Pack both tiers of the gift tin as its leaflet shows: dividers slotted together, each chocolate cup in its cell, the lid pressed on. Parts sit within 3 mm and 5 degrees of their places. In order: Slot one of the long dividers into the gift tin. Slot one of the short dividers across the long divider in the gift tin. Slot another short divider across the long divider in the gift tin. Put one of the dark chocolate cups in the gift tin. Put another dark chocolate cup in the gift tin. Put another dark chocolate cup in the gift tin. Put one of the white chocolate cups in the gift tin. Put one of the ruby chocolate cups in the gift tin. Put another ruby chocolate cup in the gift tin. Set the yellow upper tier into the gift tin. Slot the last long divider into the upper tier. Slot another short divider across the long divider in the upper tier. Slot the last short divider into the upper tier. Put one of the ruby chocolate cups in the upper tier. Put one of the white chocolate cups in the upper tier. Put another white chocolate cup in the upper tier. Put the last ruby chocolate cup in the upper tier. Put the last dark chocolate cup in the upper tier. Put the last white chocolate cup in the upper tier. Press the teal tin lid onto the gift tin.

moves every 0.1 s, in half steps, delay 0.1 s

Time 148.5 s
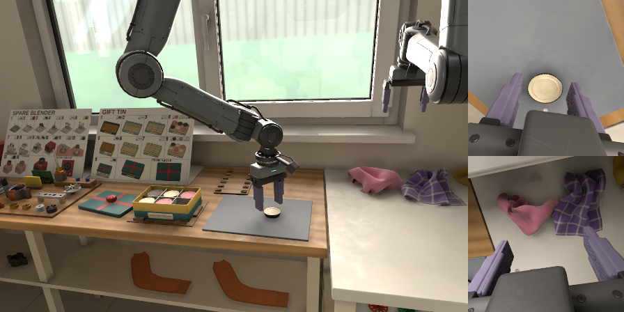C519 R626560491504599516597499477094e601524396 L519619458499600499585501552060e446517432

L500518500
hold
L500500500
L500500500500498500487
hold
hold
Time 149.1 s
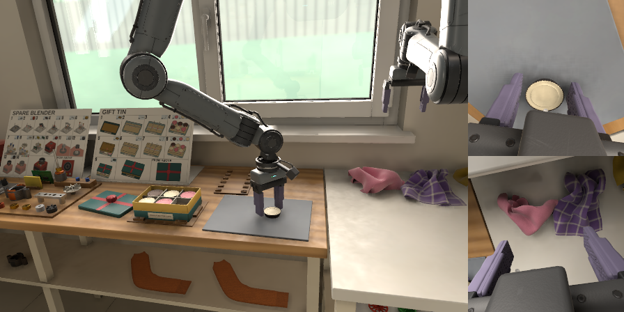C519 R626560491504599516597499477094e601524396 L519622458499600500585501553060e448518432

hold
hold
hold
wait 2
L500484500
L496466500
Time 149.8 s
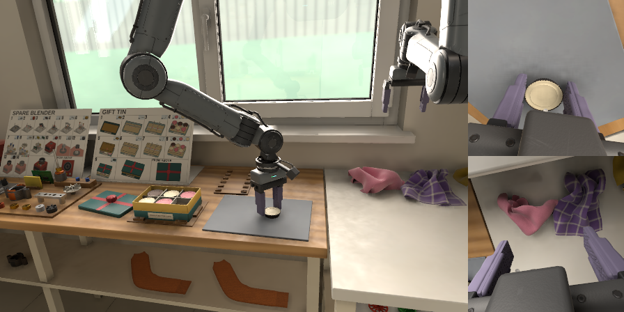C519 R626560491504599516597499477094e601524396 L519622458499600499585501553050e448518432

L469450503
L438442505e437462479
L403456507
L380476510
L374486508e426436486
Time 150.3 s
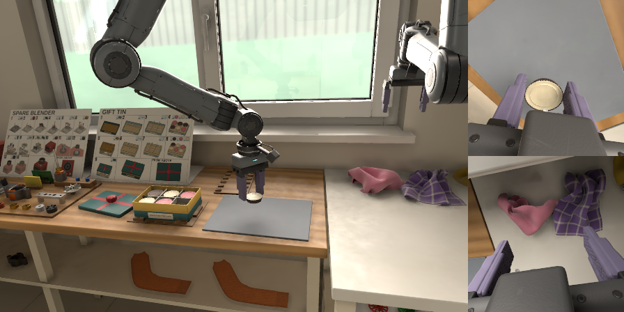C519 R626560491504599516597500477094e600524396 L503609460500600500585500553050e435510427

L375488506e426432501
L372488507e430430509
L372488507e434426515
L376490509e443428520
L389496508e455438521
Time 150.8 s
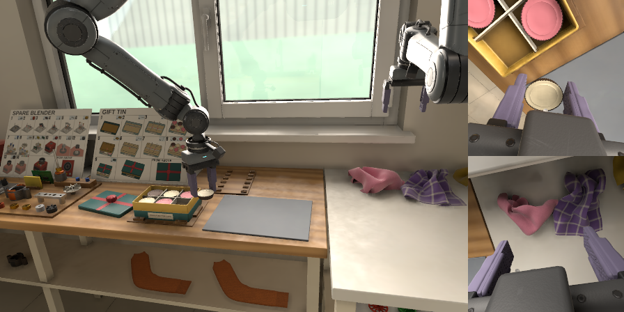C519 R626560491504599516597500477094e600524396 L471606461500600500585500553050e416491427

L424508507
L457516505
L482512502
hold
hold
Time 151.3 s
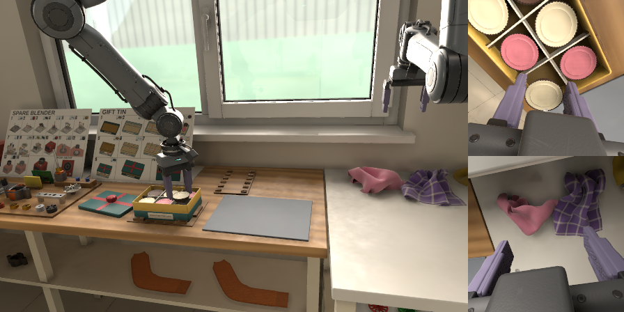C519 R626560491504599516597499477094e600524396 L453608463500600499585501553050e410482430

hold
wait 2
L498510499
L498518499
L498520499
L499518502
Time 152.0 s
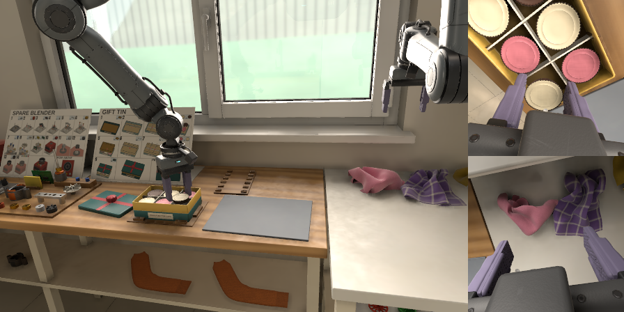C519 R626560491504599516597499477094e600524396 L452610463500600499585501553050e411484430

L499512502
hold
hold
hold
L499500502
L497500503500500500514
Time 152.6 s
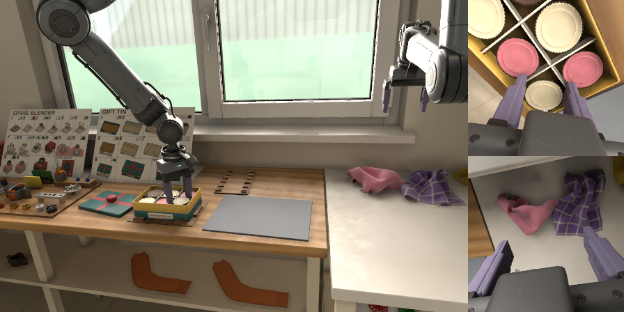C519 R626560491504599516597499477094e600524396 L452612463499600499585501553050e412486429

L497500503500500500504
L499500502
hold
L500498500
L501486498
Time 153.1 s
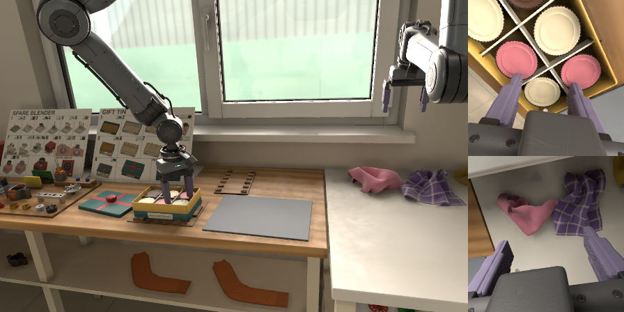C519 R626560491504599516597499477094e600524396 L452612464499600500585501553054e412486430

L495472502
L470472512500504500500
L441478524500506500500
L411486536500508500500
L390494545500510500503
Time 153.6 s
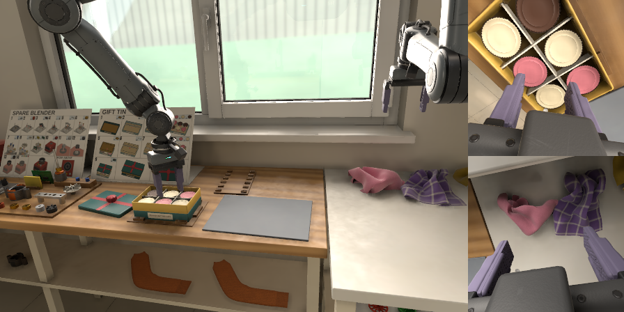C519 R626560491504599516597499477094e600524396 L445607466499600500586501551054e408479433

L379504549500512500500e484470541
L377510550500512500500
L377510550500512500500
L379508549500512500497
L385510547500512500500
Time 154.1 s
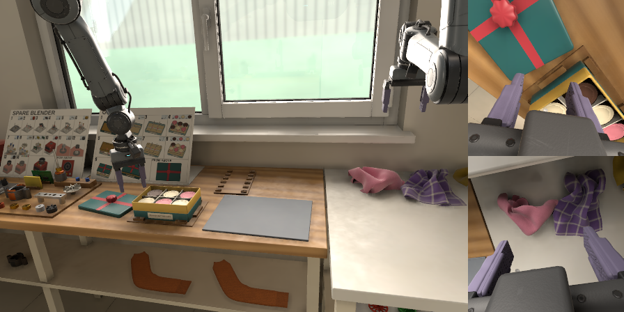C519 R626560491504599516597499477094e601524396 L409608481500600500592500540057e405474442

L398516539500512500500
L430522526
L464526514499504502500
L487518506
hold
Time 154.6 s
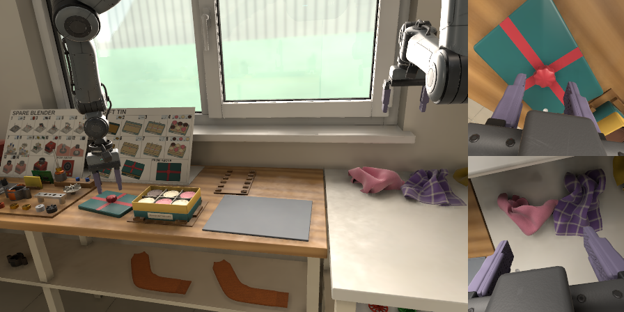C519 R626560491504599516597499477094e601524396 L390613489500600500594500533052e410483450

hold
hold
L508490497500504500460
L521480491500508500460
L547478478500514500460
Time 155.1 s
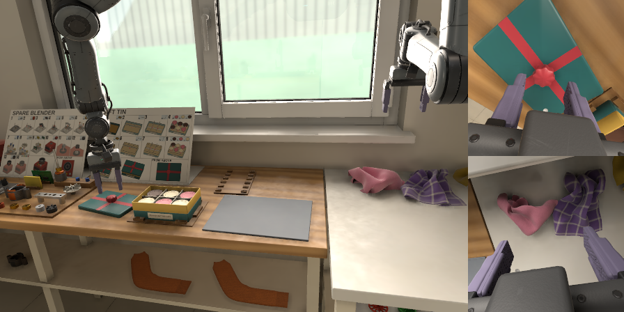C519 R626560491504599516597499477094e601524396 L391613489500600500595501532052e410482450

L581482463500522500500
L603488452500526500500
L611492449501528498464
L614492451501528498500
L614492451500528500500e498494495
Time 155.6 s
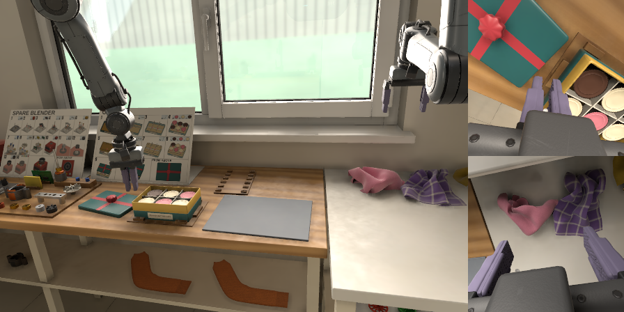C519 R626560491504599516597499477094e600524396 L412608478499600500599501512012e404472444

L613494452500528500500
L609494457501528498500
L608496457501526498500
L597500461500524500500
L569508472500518500500
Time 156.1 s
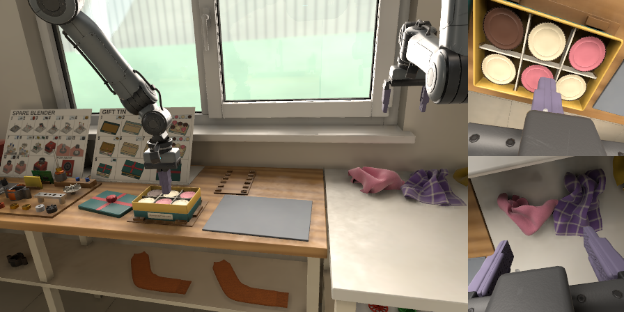C519 R626560491504599516597499477094e601524396 L445606465499600500599501483000e405475441

L536514484500510500500
L513510494
hold
hold
hold
L499510497
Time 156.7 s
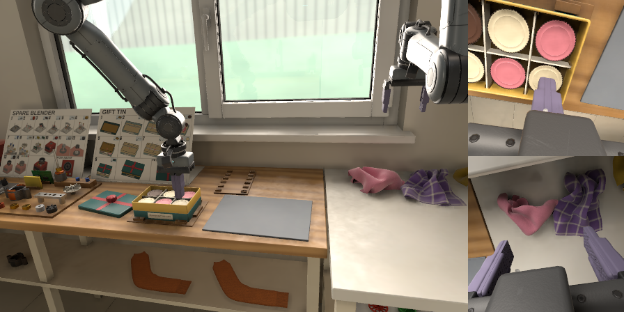C519 R626560491504599516597499477094e600524396 L453608462499600500597501477000e408480437

L499518497
L500520496
L499518497
L499516502
L501512503
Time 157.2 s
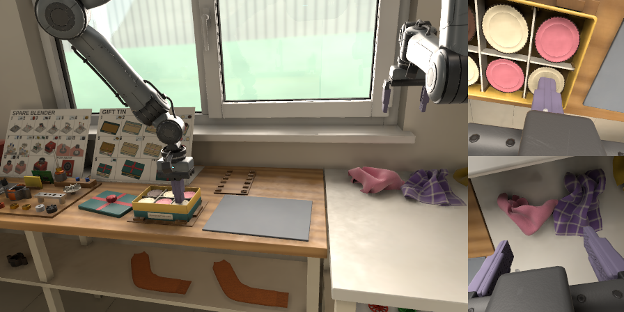C519 R626560491504599516597499477094e600524396 L452612461499600500597501477000e410483436

hold
L501504498
L503504497
L505504498
hold
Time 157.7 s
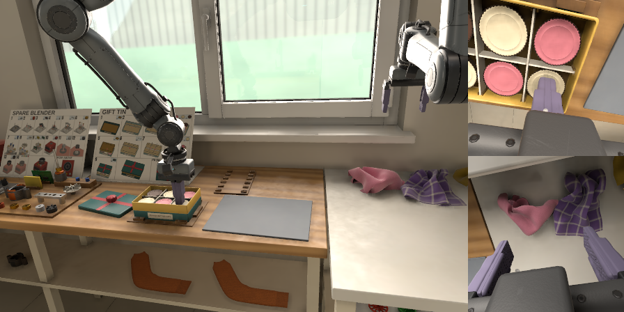C519 R626560491504599516597499477094e600524396 L453613461499600500597501477000e410484436

L503504497
L503498497
L503492497
L501492498
hold
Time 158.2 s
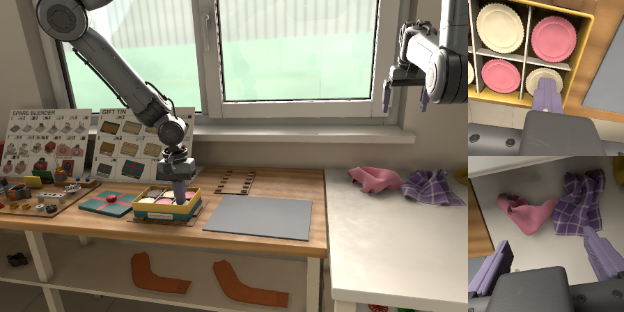C519 R626560491504599516597499477094e600524396 L453612460499600500597501477000e410484436

hold
L497488501
L490476504500500500540
L461478517500504500540
L431484528500506500540
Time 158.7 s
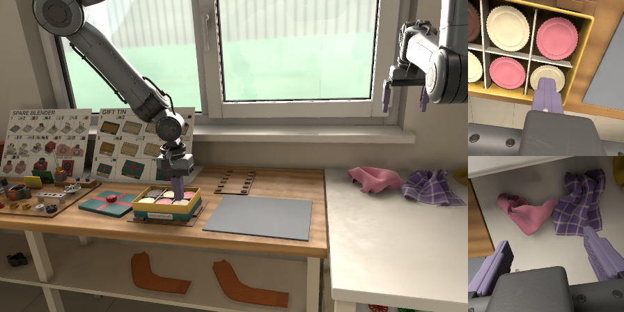C519 R626560491504599516597499477094e600524396 L452610461499600501597501477000e408481437

L401492543500508500540
L386498554498512499536
L382498559498512499500
L382494559500512500500
L382500554500512500500
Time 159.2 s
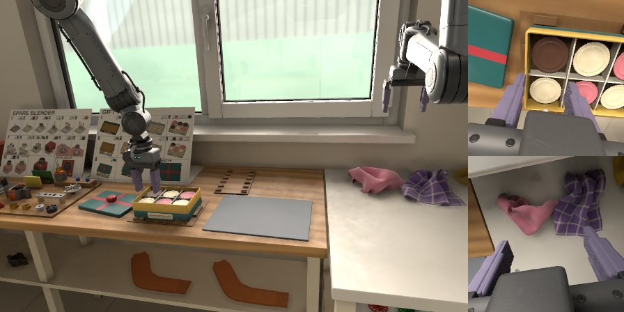C519 R626560491504599516597499477094e600524396 L423607475500600500594500467052e404471445

L382506552500512500500
L388512548500510500500
L398514541500510500500
L431520527
L464524516501504503500
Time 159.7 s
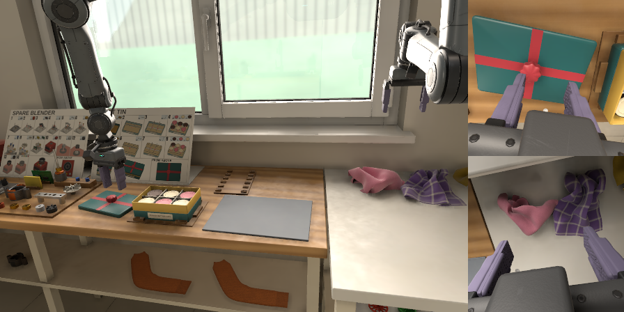C519 R626560491504599516597499477094e600524396 L393610488500600500591500458052e406475451

L487518506
hold
hold
hold
L497518497
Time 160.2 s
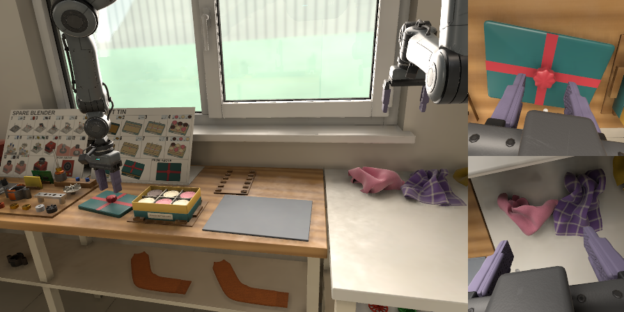C519 R626560491504599516597499477094e600524396 L390612489500600500590501456052e409480452

L493536495
L498542495
L501538498
L500522500
hold
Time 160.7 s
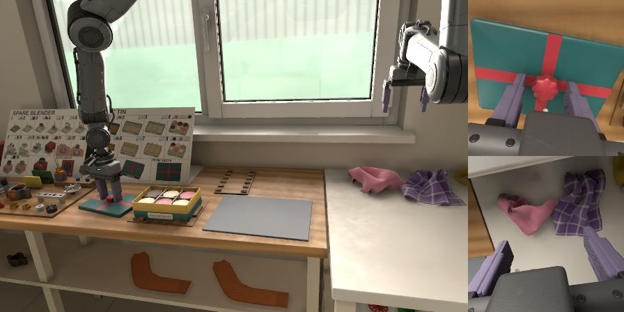C519 R626560491504599516597499477094e601524396 L390621488500600500590500456052e414489454

hold
L500500500500498500460
L500502500500498500460
L500500500500500500460
hold
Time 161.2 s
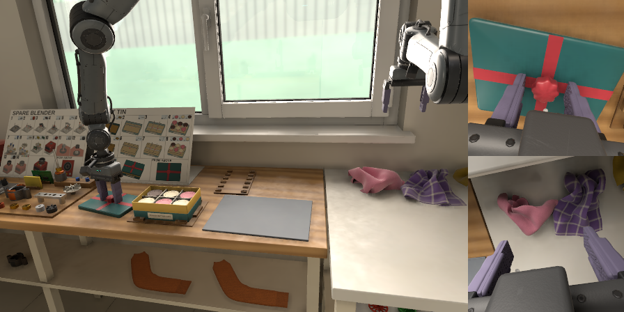C519 R626560491504599516597499477094e600524396 L389622488499600500590501457048e415490455

L500500500500500500460
hold
hold
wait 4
L502484501
L504464500498498499500
